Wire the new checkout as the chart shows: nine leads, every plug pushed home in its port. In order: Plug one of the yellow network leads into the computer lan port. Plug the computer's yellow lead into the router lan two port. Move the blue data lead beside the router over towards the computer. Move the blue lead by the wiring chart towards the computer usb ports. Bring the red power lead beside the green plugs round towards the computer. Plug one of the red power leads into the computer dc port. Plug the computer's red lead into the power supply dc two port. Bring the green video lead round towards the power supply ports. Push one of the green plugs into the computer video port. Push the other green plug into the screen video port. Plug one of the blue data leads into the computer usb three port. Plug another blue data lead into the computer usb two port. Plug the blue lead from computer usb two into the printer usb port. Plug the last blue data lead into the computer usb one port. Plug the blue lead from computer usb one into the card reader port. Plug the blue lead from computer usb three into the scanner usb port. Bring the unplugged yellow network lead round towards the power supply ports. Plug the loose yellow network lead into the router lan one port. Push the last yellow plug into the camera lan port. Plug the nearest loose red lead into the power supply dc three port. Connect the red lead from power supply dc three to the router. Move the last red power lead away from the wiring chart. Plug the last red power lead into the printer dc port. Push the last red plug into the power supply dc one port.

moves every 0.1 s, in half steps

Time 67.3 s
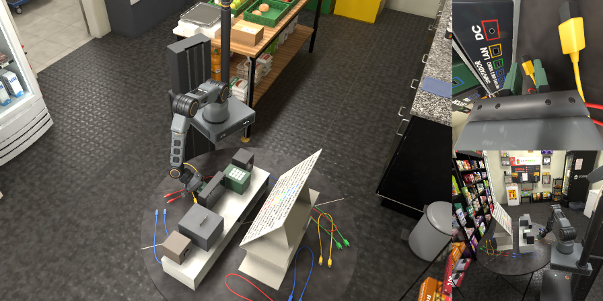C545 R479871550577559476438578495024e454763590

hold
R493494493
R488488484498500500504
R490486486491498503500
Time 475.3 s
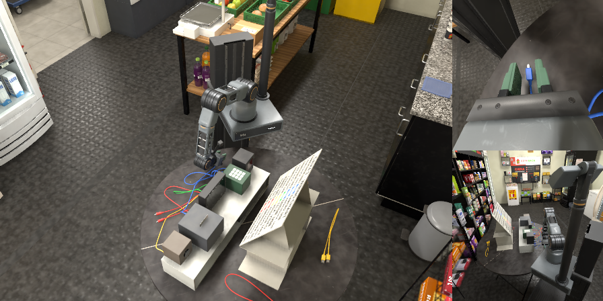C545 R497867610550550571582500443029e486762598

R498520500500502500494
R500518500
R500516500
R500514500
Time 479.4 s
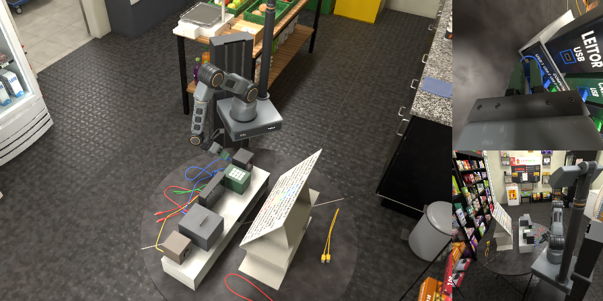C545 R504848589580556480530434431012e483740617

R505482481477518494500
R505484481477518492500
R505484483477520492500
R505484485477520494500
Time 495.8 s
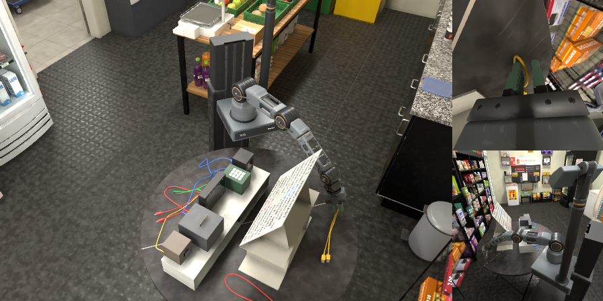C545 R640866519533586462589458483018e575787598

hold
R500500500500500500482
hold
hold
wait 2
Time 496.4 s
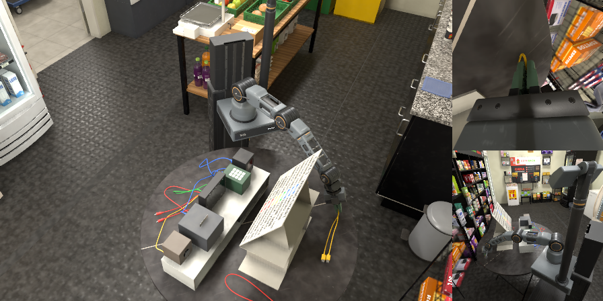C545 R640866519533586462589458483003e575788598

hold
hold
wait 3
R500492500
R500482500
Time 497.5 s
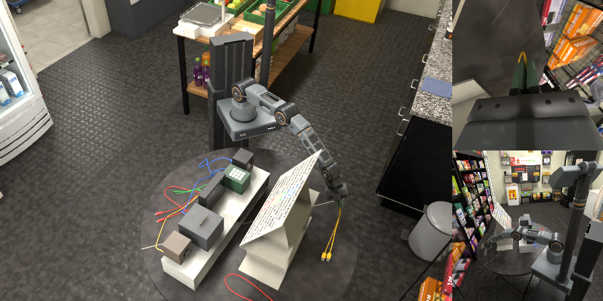C545 R640856518533586462589458483003e575781598

R496456497
R496458497
R496458497502502500500
R498460498
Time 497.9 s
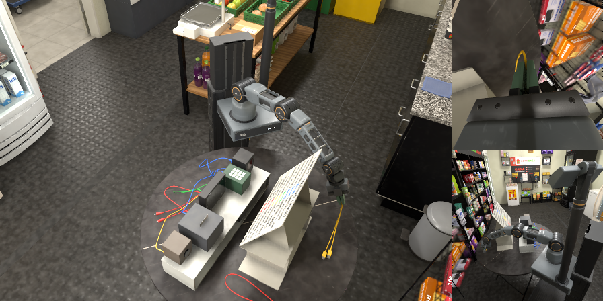C545 R639847518533587462589458482003e574775599

R498456498502502500500
R498456500502504500500
R496456499502504498500
R496458501504506499500
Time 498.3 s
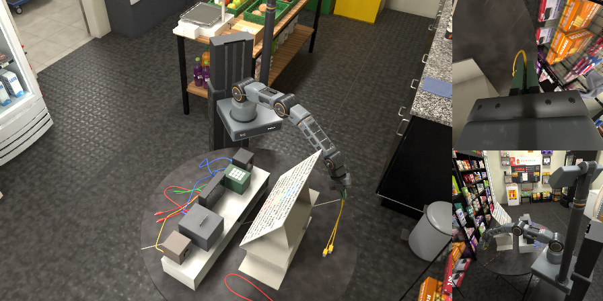C545 R639837518532587463588458479003e573769600

R493458503504508501500
R493460505504508501500
R493460507506508499500
R492460509508510499500
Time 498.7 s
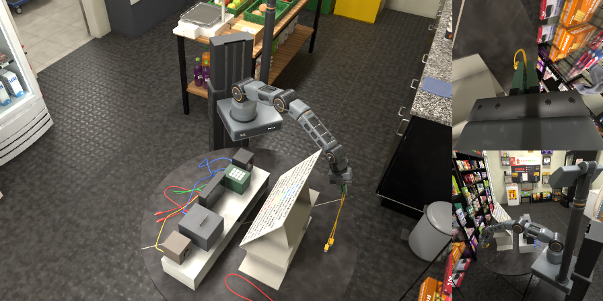C545 R637828519530589465587459471003e571764601

R494458509508510499500
R495460507506510499500
R493458507506510499500
R492458509508510499500
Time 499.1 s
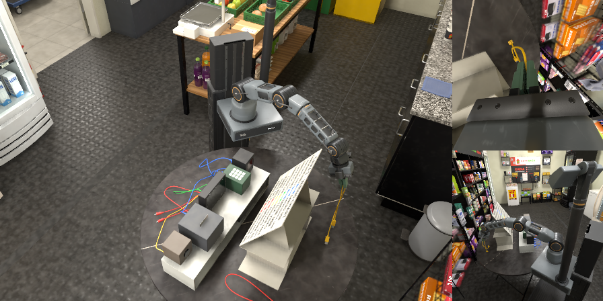C545 R636819521528590467584460462003e570759603

R494458511508510499500
R494460511508510501500
R494458513506510501500
R492458513506510501500
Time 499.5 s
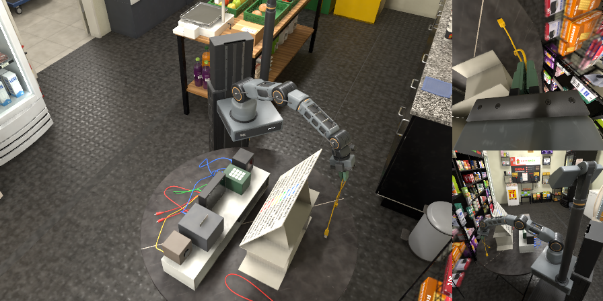C545 R634810524526592470580462454003e569755605

R490460515508508501500
R490462515508506501500
R487462516506506503500
R487462520506506503500
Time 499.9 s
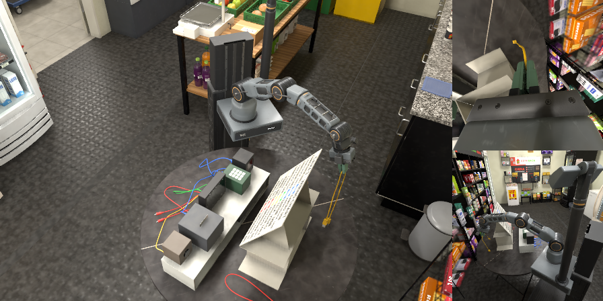C545 R632801527523594473578466448003e568750607

R486466522508506503500
R484466522508504503500
R484466524505504505500
R484466526505504505500
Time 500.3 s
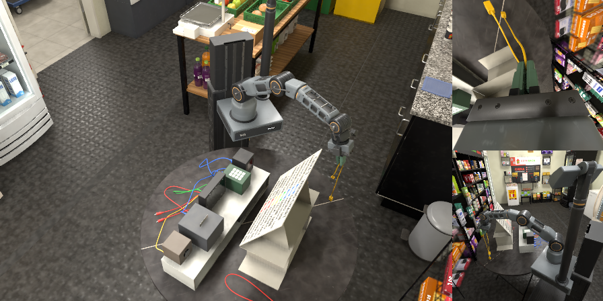C545 R628793533519595477577471443003e566745610

R484466526508502503500
R482468523508502503500
R482468523505502505500
R482468523505502505500
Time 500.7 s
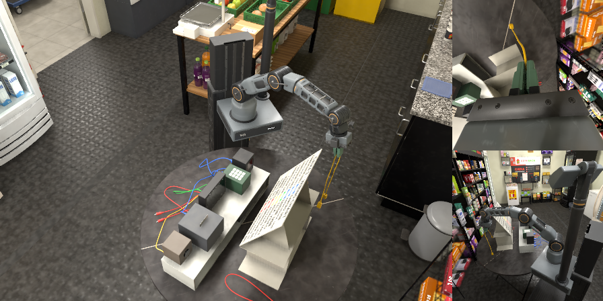C545 R625786538516597481577476441003e563740613

R484470524507504505500
R484470522508504503500
R487472518506502503500
R490478515504502503500
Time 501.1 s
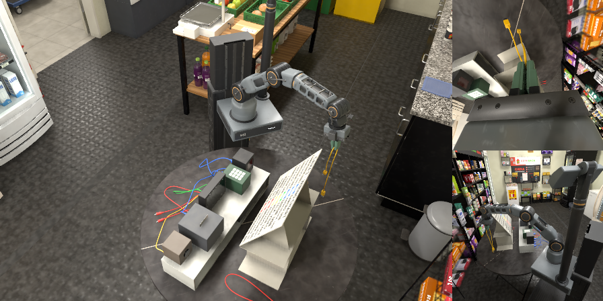C545 R621780543513598486576481438003e562736615

R492482513504502503500
R492486511
R495492505
hold
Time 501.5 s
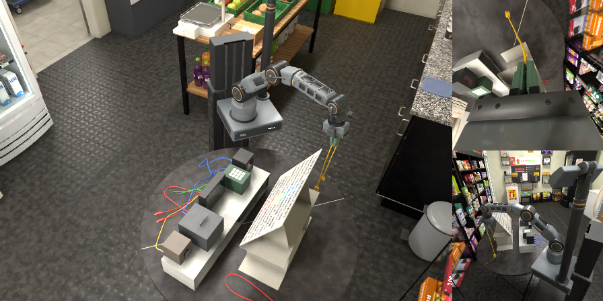C545 R620777545512598487576482437003e561735617

hold
hold
hold
hold
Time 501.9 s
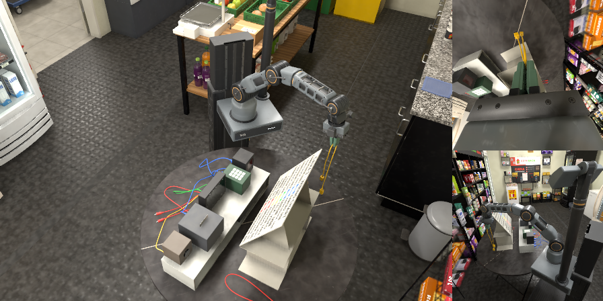C545 R620777544512598487576482437003e561735617

hold
hold
hold
hold
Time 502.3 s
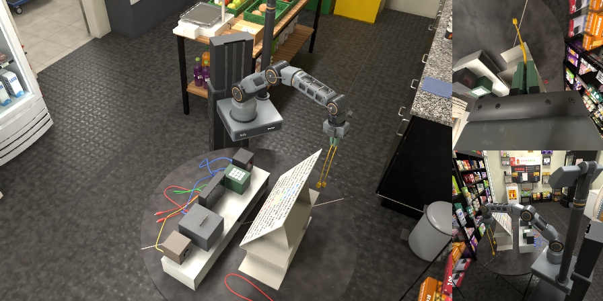C545 R620777544512598487576482437003e561735617

hold
R498496502500496502500
R493494505500490502500
R491490509500486502500
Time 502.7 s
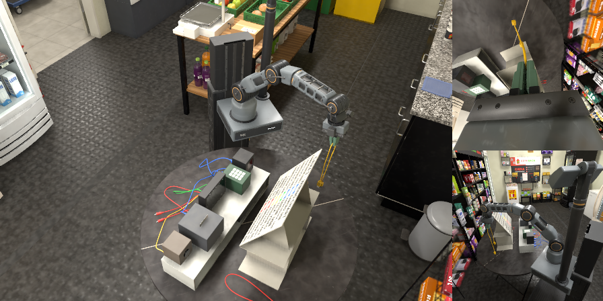C545 R619777545512598487579483441003e560734617

R488488510500484502500
R486486510499480504500
R484484512499478504500
R484484512499478504500
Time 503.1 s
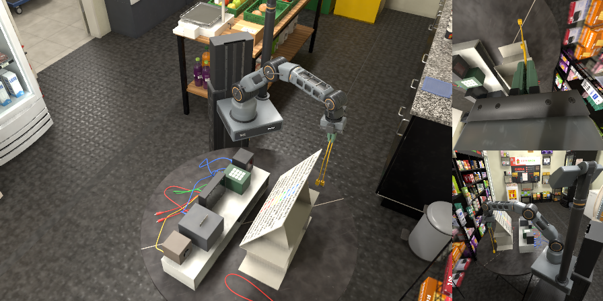C545 R616773548512599489588484455003e558731619

R484482510499478504500
R484484510499478504500
R484484512500478502500
R484482512500478502500
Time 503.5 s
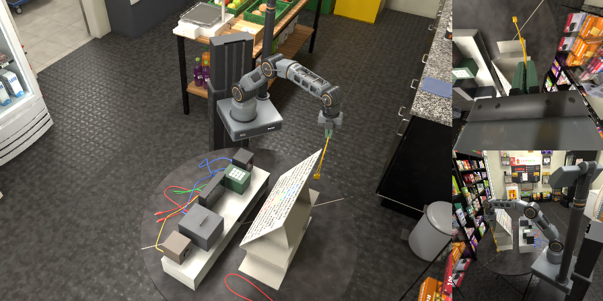C545 R613770550511599490595486471003e555729621

R484484512501480504500
R484484512499478504500
R484486512499478504500
R484484514499478504500
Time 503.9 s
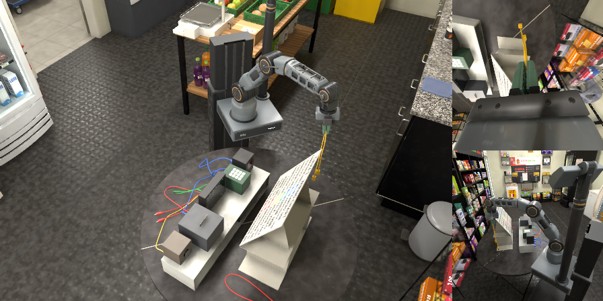C545 R609766553510599491599489487003e553726624

R486486512499478504500
R484486512500478502500
R484484512500478502500
R484484512499478504500
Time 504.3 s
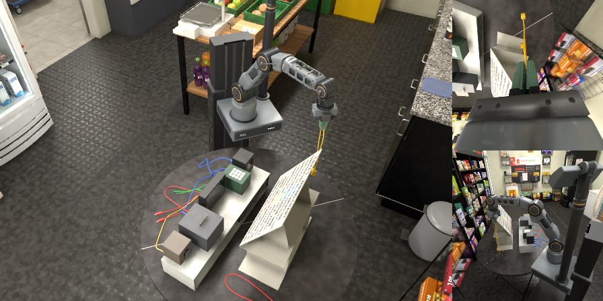C545 R606763556509599493600491504003e551724626

R484484510499478504500
R484484512499480504500
R484484512499480504500
R484482512499478504500
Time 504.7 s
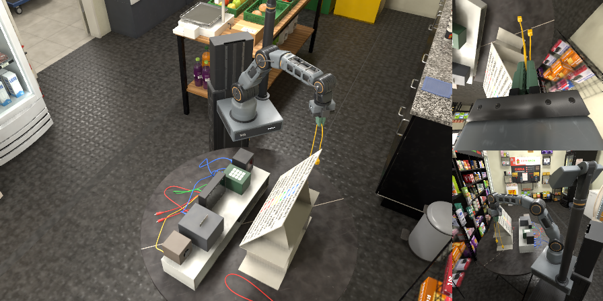C545 R602759558507599493598494521003e549722629

R484484512500478502500
R484484512500478502500
R482484511499478504500
R484486512499478504500
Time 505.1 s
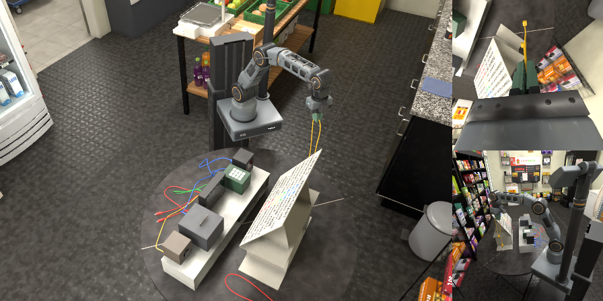C545 R599756561506600494593496538003e546720631

R486486512499478504500
R486486514500478502500
R486488514500478502500
R484488514500478502500
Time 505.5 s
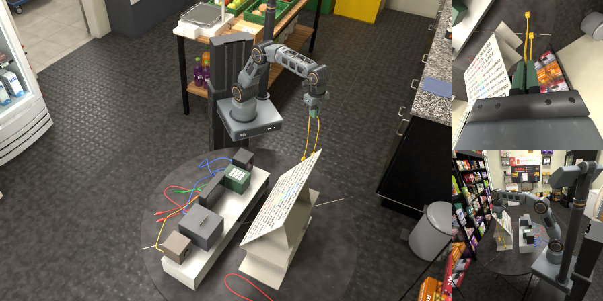C545 R595753564506600495585498553003e544719634

R486490512502480502500
R492494509502488502500
hold
R500500500
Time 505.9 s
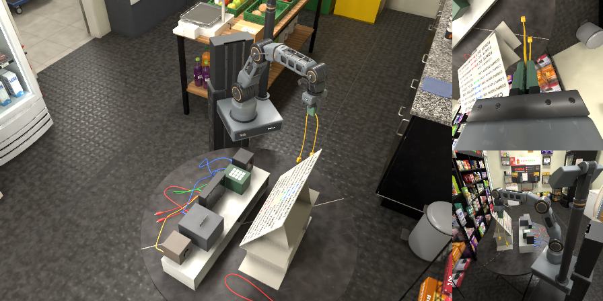C545 R594752566505600496580499559003e543718635

hold
hold
R495496505498492500500
R490494513498482500500
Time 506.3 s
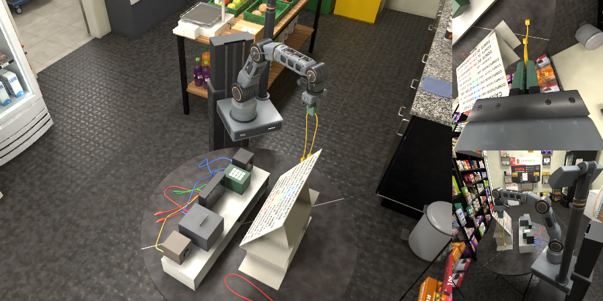C545 R593752566505600495578499563003e543718636

R487492518500478500500
R487492516502478502500
R487492516502478502500
R487490518500478502500
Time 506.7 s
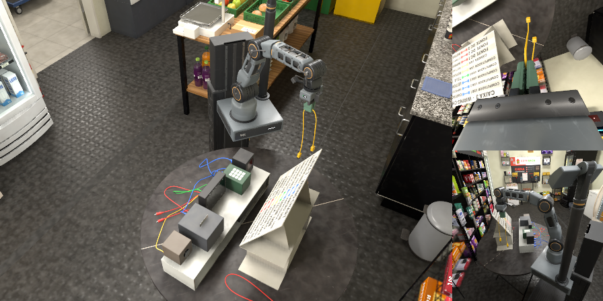C545 R591750570505600497566499575003e540716639

R487490518500478502500
R489494516500478500500
R489494516500478500500
R487492518500478502500
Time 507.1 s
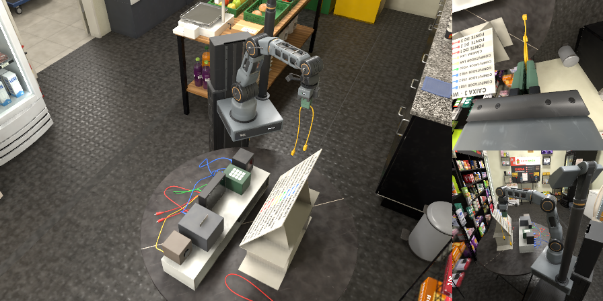C545 R588748574505600497552500586003e537715643

R487492518500478502500
R487494516502478502500
R485494516502478500500
R485492516500478500500
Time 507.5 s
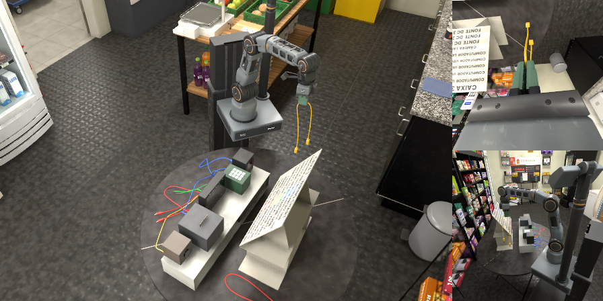C545 R585747578504600498536500593003e535714646

R487492516500478502500
R487492516500478502500
R487492516500478502500
R485492516500478502500
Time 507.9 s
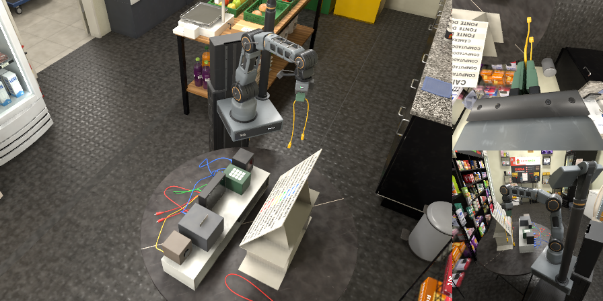C545 R582745582503600499520501598003e533713650

R487492516502478500500
R489492516502478500500
R489494516500478502500
R487494516500478502500
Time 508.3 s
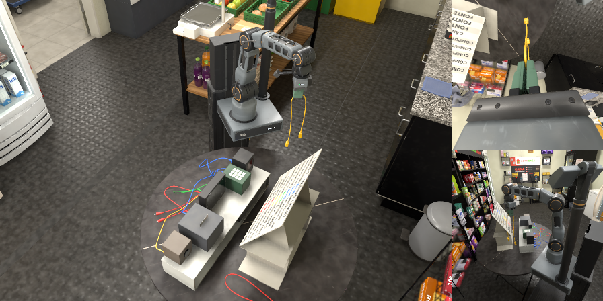C545 R579744585502600499502501600003e531713653

R487494516500478502500
R485494516500478500500
R487492516500478500500
R487492516500478502500
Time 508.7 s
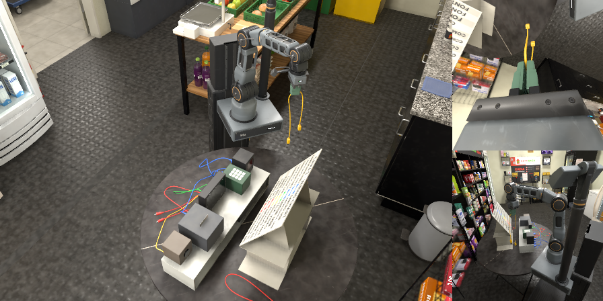C545 R576742589502600499485501599003e528712656

R487494516502478502500
R487494516502480502500
R490494513500482500500
R492494511500486500500
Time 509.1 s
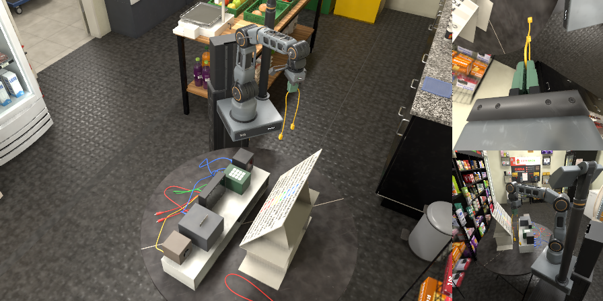C545 R574741592501600500470500596003e526712659

R494496509500490500500
R495496505500490500500
hold
hold
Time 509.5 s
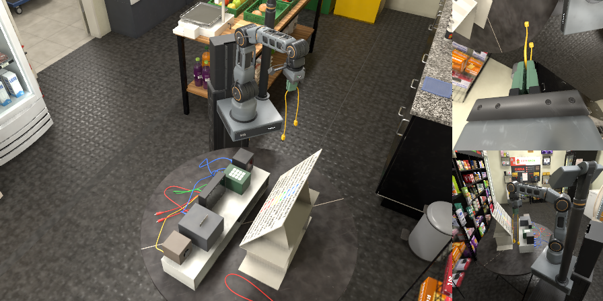C545 R573740593501600500465500594003e525712660

R500500500
hold
hold
hold
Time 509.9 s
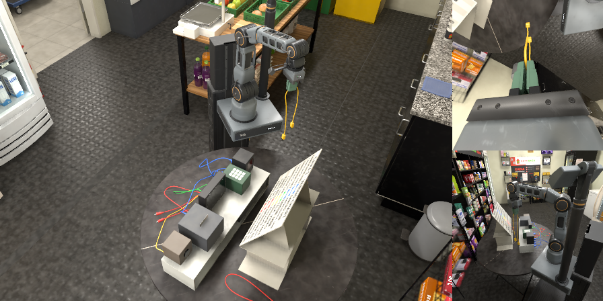C545 R573740593501600500465500594003e525712660

hold
hold
hold
hold
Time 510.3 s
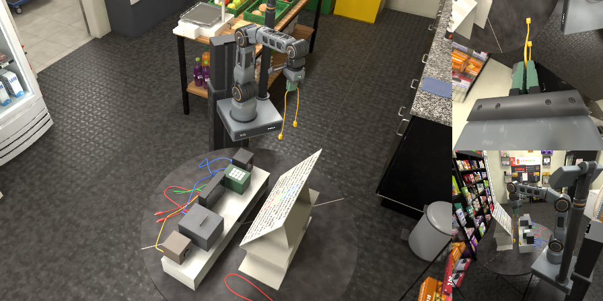C545 R573740593501600500465500594003e525712660

hold
hold
hold
hold
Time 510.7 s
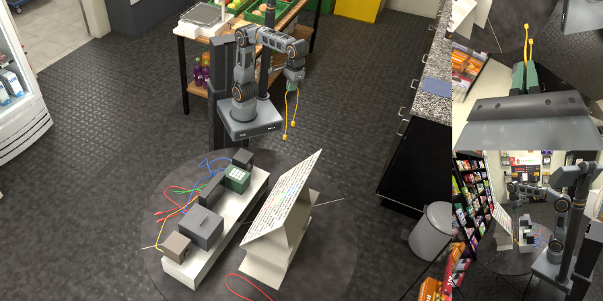C545 R573740593501600500465500594003e525712660

hold
hold
hold
hold
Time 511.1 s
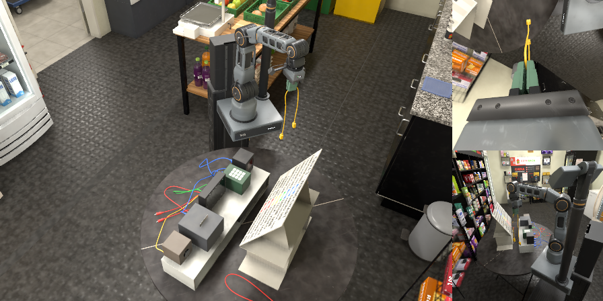C545 R573740593501600500465500594003e525712660

hold
hold
hold
hold
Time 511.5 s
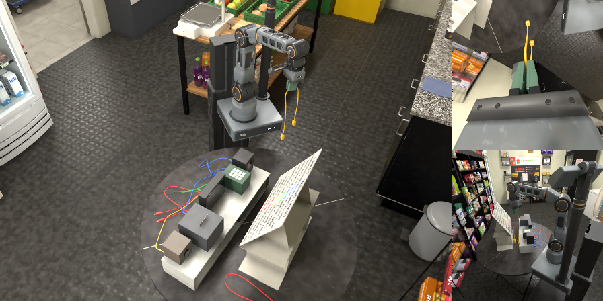C545 R573740593501600500465500594003e525712660

hold
hold
hold
hold
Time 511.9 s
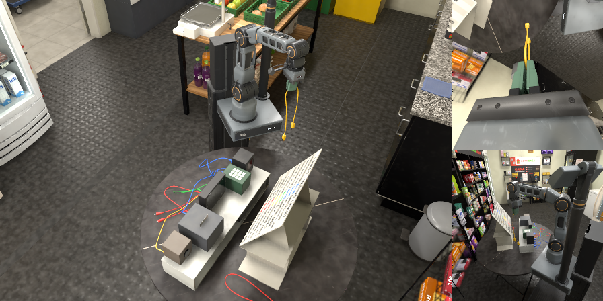C545 R573740593501600500465500594003e525712660

hold
hold
hold
hold
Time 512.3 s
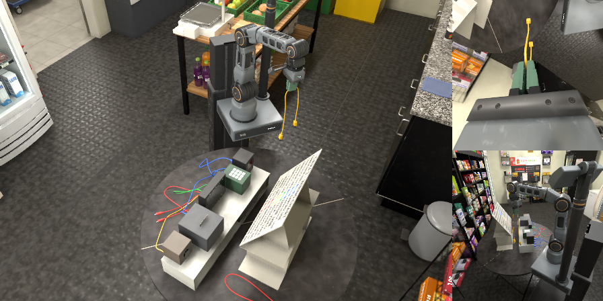C545 R573740593501600500465500594003e525712660

hold
hold
hold
hold
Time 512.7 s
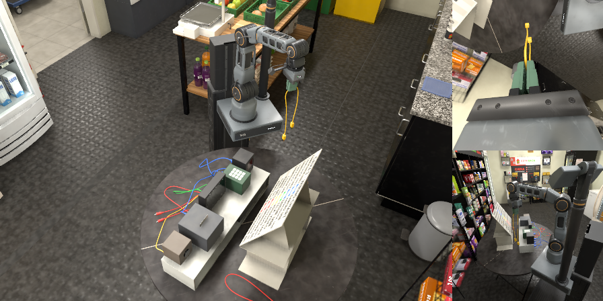C545 R573740593501600500465500594003e525712660

hold
hold
hold
hold
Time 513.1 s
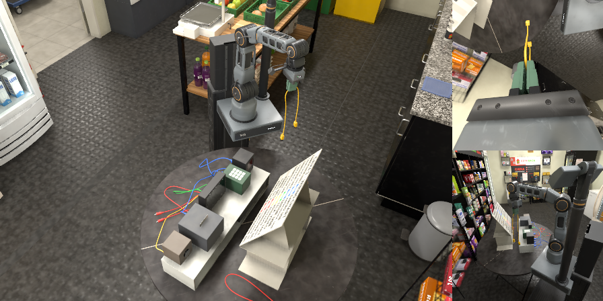C545 R573740593501600500465500594003e525712660

hold
B500500499
B499500495
B498500488
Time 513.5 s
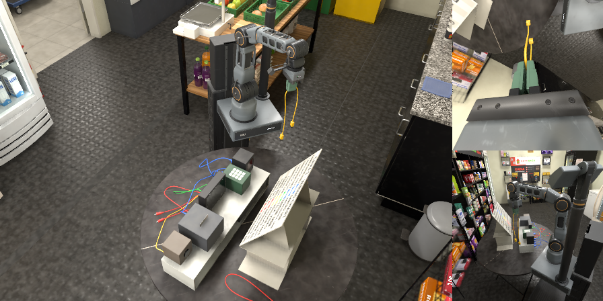C545 R572740593501600500466500594003e525712660

B497500480
R498500500 B496500472
B496500466
B495500459
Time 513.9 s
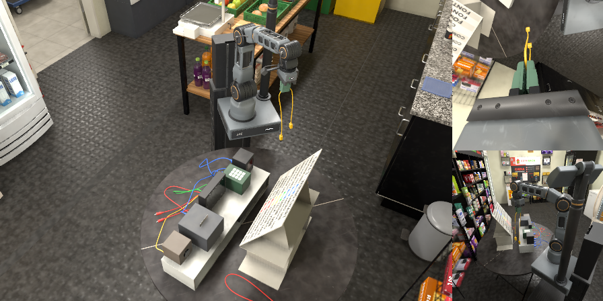C545 R564740591501600500475500597003e524712661

B493500454
B492500448
B492500442
B491501438
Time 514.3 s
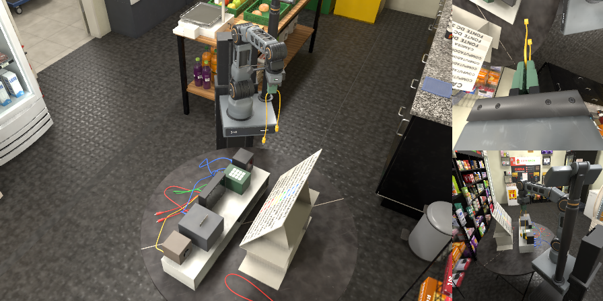C545 R549740588501600500491500600003e521712664

B490501433
B490501429
R498500500 B490501426
B489501423
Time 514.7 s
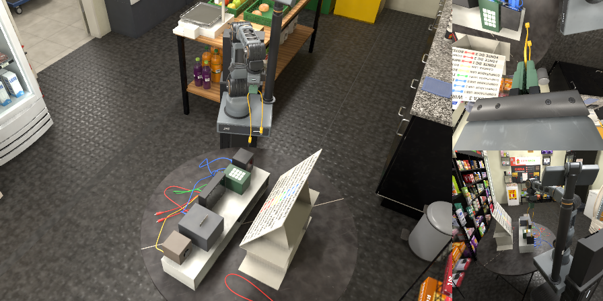C545 R528740588501600500514500599003e518712669

B489501421
B488501418
B488501417
B488501418
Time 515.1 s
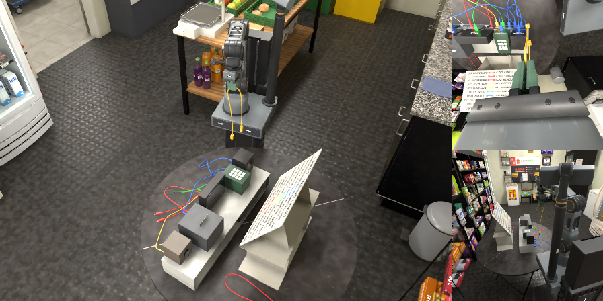C545 R505740594501600500538500593003e516712675

B488501417
B489501418
B489501420
B489501424
